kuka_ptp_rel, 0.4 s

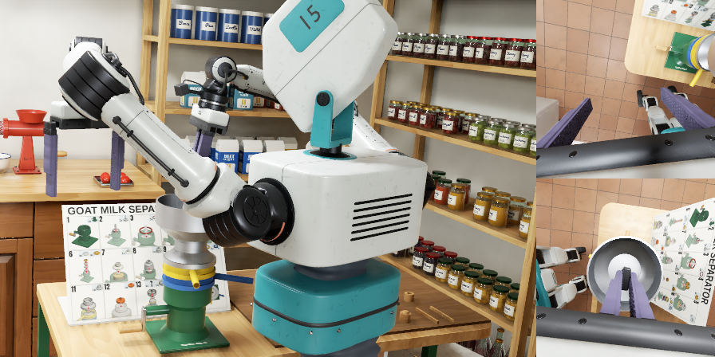R joints 116 14 -87 79 -66 93 -2, 467 4 1191, 6 16 -98, 94 -35 0, 13. L joints -25 135 42 93 -49 94 -149, 426 310 1208, 0 0 -100, 0 -100 0, 128. Torso joints 407. Base. Camera -799 1010 1530, 70 -69 -20, -69 -72 8

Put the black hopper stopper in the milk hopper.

R: PTP_REL {A1 -0.95, A2 1.15, A3 -0.42, A4 2.26, A5 -0.70, A6 -1.17, A7 0.66}
R: GRIP(0.0)
